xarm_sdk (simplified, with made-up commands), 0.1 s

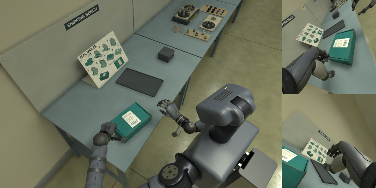R 435 -121 168, 87 0 -50, 50 -1 87, 30, tips 15 24 124, 21 69 125, 4 69 125, -12 70 121, -27 72 109. L 502 210 169, 9 -9 -99, -65 75 -13, 40, tips 14 -19 124, 21 -75 126, 4 -74 125, -13 -75 121, -27 -77 109. Base. Camera 21 442 1152, 46 -44 -77, -70 -72 -1
right.set_servo_cartesian([434.8, -121.4, 167.9, 120.0, -0.3, 89.9])
right.set_gripper_position(267)
right.move_thumb(15.1, 23.9, 124.3)
right.move_index(20.7, 69.0, 125.2)
right.move_middle(4.1, 69.2, 125.3)
right.move_ring(-12.5, 70.1, 121.4)
right.move_little(-27.1, 71.9, 109.4)
left.set_servo_cartesian([501.6, 210.3, 169.3, -172.8, 0.6, -138.8])
left.set_gripper_position(357)
left.move_thumb(14.1, -19.1, 124.3)
left.move_index(21.3, -74.7, 125.8)
left.move_middle(4.0, -74.3, 125.1)
left.move_ring(-12.7, -74.6, 121.4)
left.move_little(-27.3, -76.9, 108.9)
base.move(0.0, 0.0, 0.0)

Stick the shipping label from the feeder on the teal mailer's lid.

right.set_servo_cartesian([435.4, -122.0, 168.0, 120.0, -0.4, 90.0])
right.set_gripper_position(270)
right.move_thumb(15.0, 24.0, 124.3)
right.move_index(20.7, 69.0, 125.9)
right.move_middle(4.2, 69.3, 125.3)
right.move_ring(-12.5, 70.1, 121.3)
right.move_little(-27.2, 72.1, 109.5)
left.set_servo_cartesian([501.5, 223.1, 172.2, -173.0, 0.6, -138.8])
left.set_gripper_position(354)
left.move_thumb(14.4, -19.4, 124.3)
left.move_index(21.3, -74.8, 125.8)
left.move_ring(-13.0, -75.2, 121.2)
left.move_little(-27.2, -76.9, 108.9)
